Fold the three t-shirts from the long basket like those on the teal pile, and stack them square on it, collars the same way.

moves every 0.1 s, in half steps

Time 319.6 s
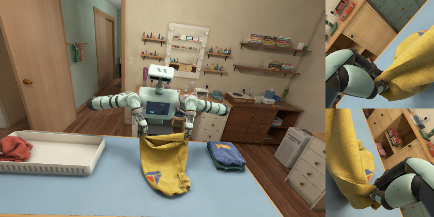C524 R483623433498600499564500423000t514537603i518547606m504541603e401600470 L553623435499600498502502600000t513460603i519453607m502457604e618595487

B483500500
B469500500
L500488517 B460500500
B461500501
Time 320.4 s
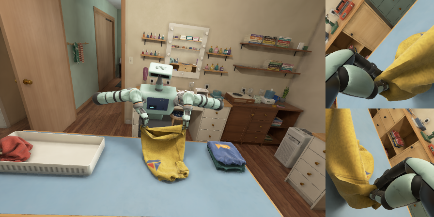C524 R482623454498600499564500423000t514537603i518547606m504541603e400600489 L553623456499600498502502600000t513460603i519453607m503457604e617595507

hold
hold
hold
hold
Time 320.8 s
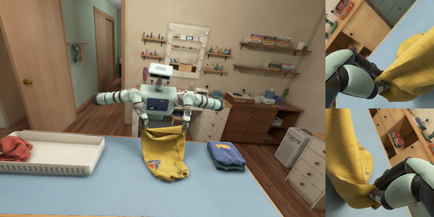C524 R482623454498600498564500423000t514537603i518547606m504541603e400600490 L553623456499600498502502600000t513460603i519453607m503457604e617594507

hold
hold
hold
hold
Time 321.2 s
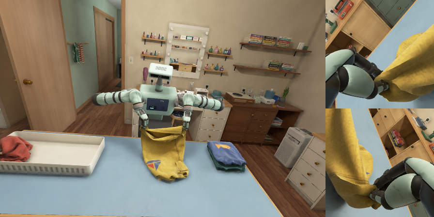C524 R482623453498600499564500423000t514537603i518547606m504541603e400600489 L553624455499600498502502600000t513460603i519453607m502457604e617595507

hold
hold
hold
hold
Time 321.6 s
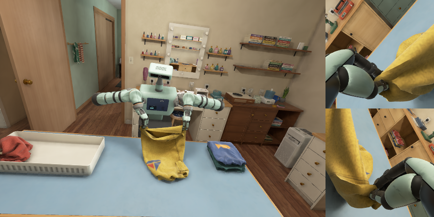C524 R482623453498600499564500423000t514537603i518547606m504541603e400600489 L553623455499600498502502600000t513460603i519453607m502457604e617595507

R498518514503500503500 L498518514504500500500
R499538530507500505500 L497538529511500500500
R499544534509500506500 L496544531513500501500
R497544533510500508500 L498544532513500501500
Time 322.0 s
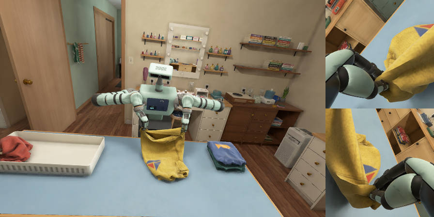C524 R481630458495600503563505423000t514537603i518547606m504541603e399602490 L552631460499600504502496600000t513460603i519453607m502457604e618596508

R497542533510500508500 L498544532513500499500
R500542532510500508500 L498544532513500499500
R498542532508500507500 L498542532513500501500
R497544533509500506500 L498542532513500501500
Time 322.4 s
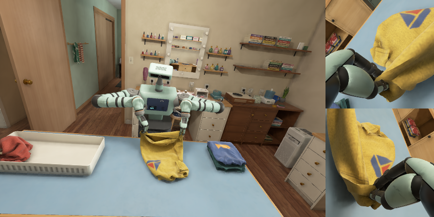C524 R481640465489599510563514424000t514537603i518547606m504541603e399604490 L552641467499599514502486599000t513460603i519453607m502457604e619600508

R497544533510500506500 L498542532513500499500
R496540531510500508500 L497540529512500498500
R497522518 L498522516506500500500
L500506506
